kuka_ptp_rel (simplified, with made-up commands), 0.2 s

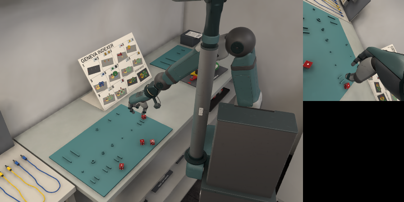R joints -80 8 128 4 -17, 140 473 114, 19 4 -98, -6 100 3, 18, tips 15 24 125, 16 70 126, 7 43 75. Torso joints 592. Base. Camera -849 133 960, 77 21 -60, 26 -97 -1

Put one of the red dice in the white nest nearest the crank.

PTP_REL {A1 -2.64, A2 -0.24, A3 2.93, A4 -2.47, A5 -1.10}
GRIP(17.9)
